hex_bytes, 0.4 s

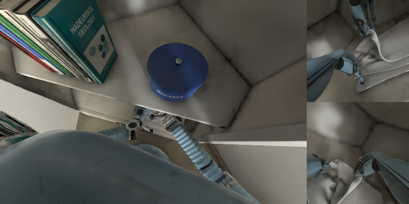R 70 632 250, -15 99 5, 18 -2 98, 0, tips 16 88 123, 25 93 126, 7 101 127, -11 93 122, -28 96 107. L -58 701 205, -1 100 0, -17 0 -99, 47, tips 17 -58 127, 25 -122 127, 7 -121 127, -11 -122 122, -28 -125 106. Camera 954, 0 93 36, 100 0 0

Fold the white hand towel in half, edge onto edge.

800800800800800800FFF8008008008008008008008008008008008008008008008008008008008008009C67F67B37FF7FF8447FC7FA8257FF80086880080C86F800
